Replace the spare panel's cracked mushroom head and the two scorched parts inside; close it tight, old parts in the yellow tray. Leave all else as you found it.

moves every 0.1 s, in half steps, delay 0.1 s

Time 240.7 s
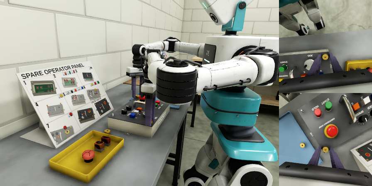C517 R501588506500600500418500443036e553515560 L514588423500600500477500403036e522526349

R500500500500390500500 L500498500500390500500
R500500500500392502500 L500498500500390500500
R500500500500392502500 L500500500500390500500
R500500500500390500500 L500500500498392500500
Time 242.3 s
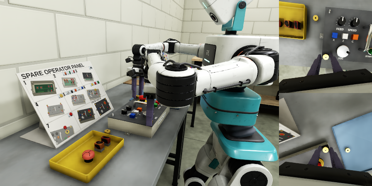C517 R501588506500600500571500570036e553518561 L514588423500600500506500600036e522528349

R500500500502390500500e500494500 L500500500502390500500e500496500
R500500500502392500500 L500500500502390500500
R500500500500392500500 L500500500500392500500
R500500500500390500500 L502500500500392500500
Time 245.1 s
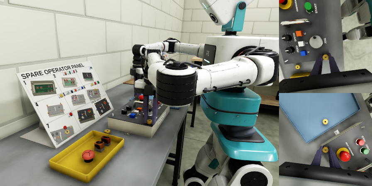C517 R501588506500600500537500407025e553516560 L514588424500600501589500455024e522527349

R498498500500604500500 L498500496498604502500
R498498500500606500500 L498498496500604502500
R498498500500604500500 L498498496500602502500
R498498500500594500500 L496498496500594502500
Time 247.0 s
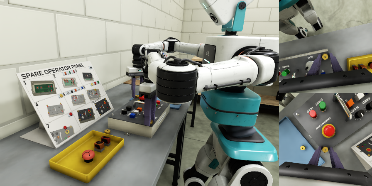C517 R501588506500600500407500463036e553515560 L514588423500600500456500410036e522526348

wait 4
R500498500 L502498500500498500500
R500484500500492500500 L500484500500492500500
R500470502500478500500 L498470500500480500500
R504472502500450502500 L492470500500448500500
R506482504500422500500 L482478501500420500500
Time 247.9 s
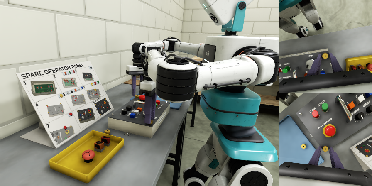C517 R501585506500600500410500456036e553514560 L514585423500600500462500407036e522524348

R512488510500406500500e512494510 L470488501500406500500e494488508
R518492515500402500500e518494515 L458494501500402500500e498488510
R523494519500400500500e521502519 L448496502500400500500
R527496521500400500500e525502521 L442498502500400500500
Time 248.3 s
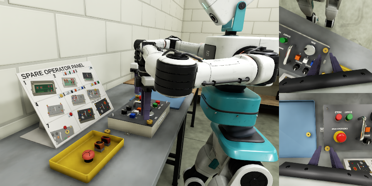C517 R503582508500600500456500410036e556513563 L508582423500600500528500404036e521522350

R531500523500402500500 L440500500500400500500
R533500523500402500500 L442500500500402500500
R533500525500402498500 L442500502500402502500
R533500527502402498500 L440500502498400502500
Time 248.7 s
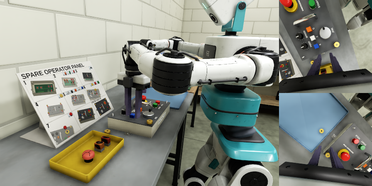C517 R510581513499600500529500404036e562514568 L495581424501600500586500449036e519522353

R535502525500400500500 L440500502500400500500e489492524
R535500525500400500500 L440500500500402502500
R533500525500402500500e537498519 L442500500500402502500
R533502525500402498500 L442502502500404502500
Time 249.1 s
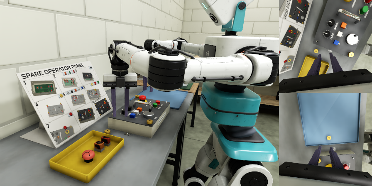C517 R518581519499600500586500450036e570516573 L482581424501600500598500522036e517521358

R531508523500408498500 L446510502500412502500
R527516521502420500500 L458522503500428502500
R518526513502446500500 L476530501500458502500
R508530504500474500500 L490534500500484500500
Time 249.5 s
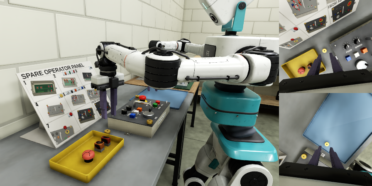C517 R524583524500600500599501515036e578517576 L471584425500600500564500577036e515522365

R502520502500490498500 L496522500500496500500
hold
R502500500500500500500
hold
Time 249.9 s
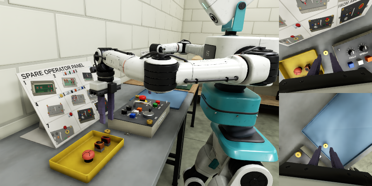C517 R525587524500600500596500528036e579519577 L469588425500600500558500582036e515525366

R500500500
hold
hold
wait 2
R500520500 L502520500
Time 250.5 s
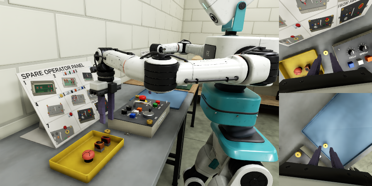C517 R526587524500600500596500528036e580519577 L469588425500600500558500581036e515525366

R498542500 L502540500e504514494
R498552500 L502552500e502516498
R500550500 L500552502
R502542500 L502544502
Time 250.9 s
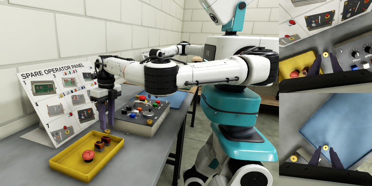C517 R526596524500600500596500528036e579521577 L470597425500600500558500581036e515527365

R500530500 L500530500
R498516500 L500516500
R500506500
hold
